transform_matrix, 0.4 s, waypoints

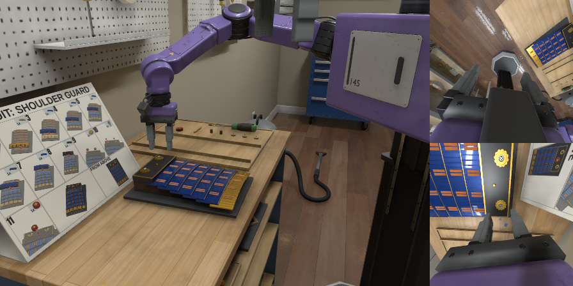R 571 -311 96, 0 1 -100, 89 -45 0, 40. L 485 158 434, 0 0 -100, 0 -100 0, 94. Base. Camera 762 610 462, -34 -87 -36, -93 36 1
right matrix: 0.451 0.893 0.003 0.571 0.893 -0.451 0.006 -0.311 0.007 0.000 -1.000 0.096; gripper: 0.040
left matrix: 1.000 0.001 0.000 0.485 0.001 -1.000 -0.001 0.158 0.000 0.001 -1.000 0.434; gripper: 0.094
base: 0.000 0.000 0.000

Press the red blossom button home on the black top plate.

right matrix: 0.550 0.835 -0.002 0.503 0.835 -0.550 -0.003 -0.458 -0.004 0.000 -1.000 0.102
left matrix: 1.000 0.000 0.000 0.485 0.000 -1.000 0.000 0.157 0.000 0.000 -1.000 0.434
